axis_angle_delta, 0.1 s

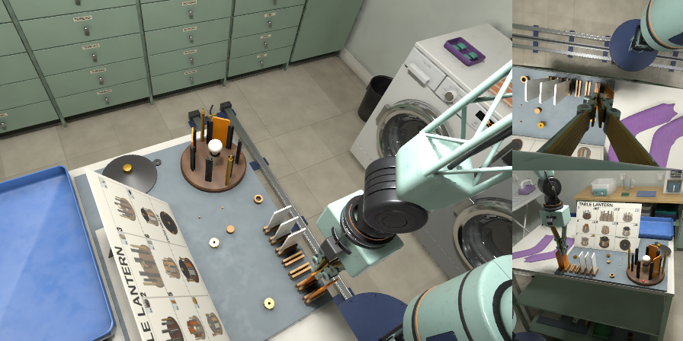R 367 -318 962, 0 0 -100, 0 100 0, 2. Camera 712 -229 1686, -38 -43 -82, -87 48 15

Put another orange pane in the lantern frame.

position: 0.0 0.0 2.2; rotation: 0.81 -0.44 -0.38 0.1; gripper: 0.0
